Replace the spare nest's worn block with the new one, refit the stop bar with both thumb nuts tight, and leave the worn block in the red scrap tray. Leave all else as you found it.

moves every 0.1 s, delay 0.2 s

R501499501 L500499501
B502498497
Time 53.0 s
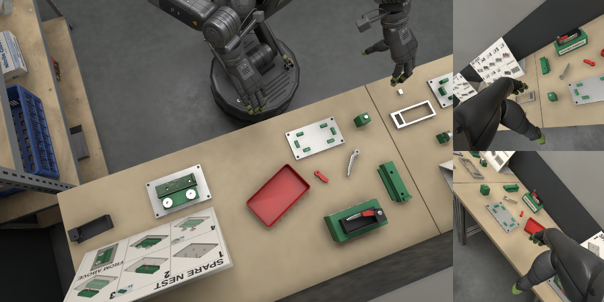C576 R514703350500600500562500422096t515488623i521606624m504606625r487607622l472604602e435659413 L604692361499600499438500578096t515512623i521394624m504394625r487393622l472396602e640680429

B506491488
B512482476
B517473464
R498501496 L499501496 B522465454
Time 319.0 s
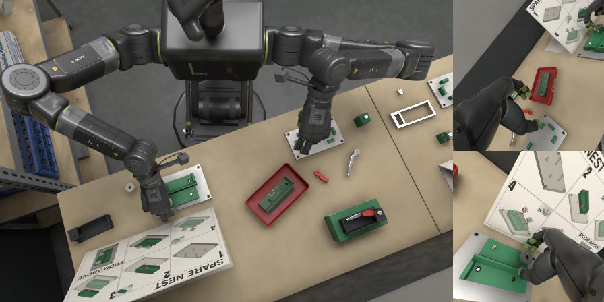C576 R452735273499600501533501406042t515519624i524575626m506576625r490540566l479539559e378666334 L548702315498600500510500600052t515487624i523420625m506419625r490459566l479461559e621683362

R499499499500461499500
R499499500500461499500
R499499500500460500500
R499499501500458500500
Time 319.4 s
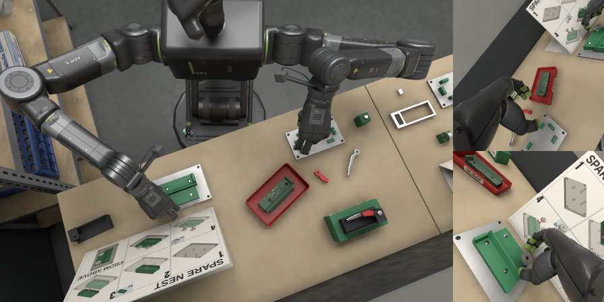C576 R452735273500600500573500432042t515519624i524575626m506576625r490540566l479539559e373673335 L548703315498600500510500600052t515487624i523420625m506419625r490459566l479461559e621683362

R500499501500455500500
R500499501500452499500
R500499501500449499500e526515472
R500500501500449500500
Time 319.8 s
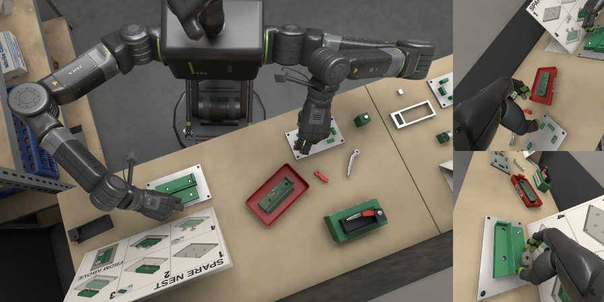C576 R451735272499600500599501485042t515519624i524575626m506576625r490540566l479539559e374684330 L548703315498600500510500600052t515487624i523420625m506419625r490459566l479461559e621683362

R500499501500449500500
R500499501500449500500e542504471
R499500500499450501500
R499500500499451501500
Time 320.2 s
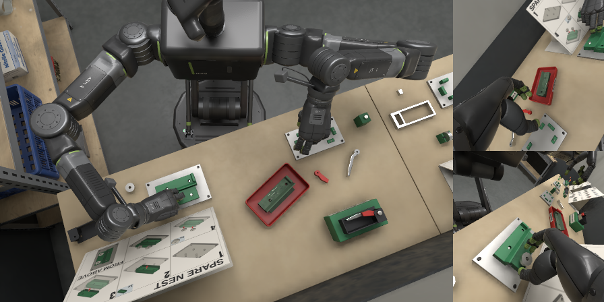C576 R451735272501600501584499554042t515519624i524575626m506576625r490540566l479539559e386690318 L548703315498600500510500600052t515487624i523420625m506419625r490459566l479461559e621683362

R499501501500461501500e534499484
R500501501500474501500
R499501501499486502500
hold
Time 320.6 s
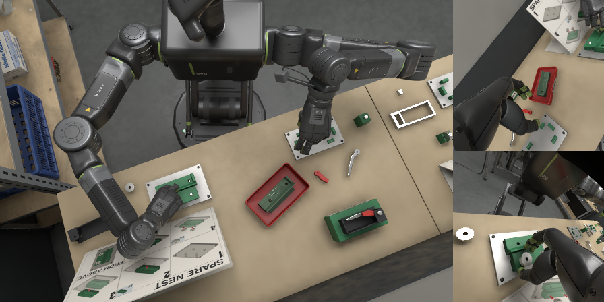C576 R451735271501600501539499592042t515519624i524575626m506576625r490540566l479539559e401690310 L548703315498600500510500600052t515487624i523420625m506419625r490459566l479461559e621683362

R498500501
hold
hold
Rt500505500i500495500m501495500
hold
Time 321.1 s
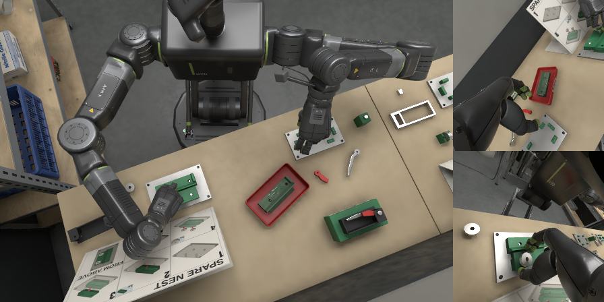C576 R451735271500600500532500595042t515519624i523575626m506576625r490540566l479539559e404690309 L548703315498600500510500600052t515487624i523420625m506419625r490459566l479461559e621683362

Rt500505500i500494500m500495500
Rt500504500i500494500m500495500
Rt500504500i500494500m500495500
Rt500499500i500493500m500495500
